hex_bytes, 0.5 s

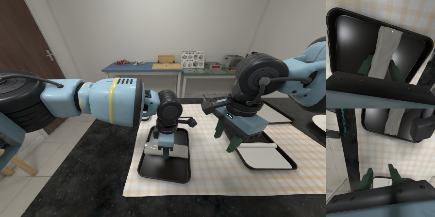R 190 276 218, 1 100 0, -31 0 95, 44. L 13 378 258, 0 100 0, -9 0 -100, 46. Base. Head 0 35. Camera 399, 0 57 82, 100 0 0

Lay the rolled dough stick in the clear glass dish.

800800800800800800994800800800800800800A74800800800800800
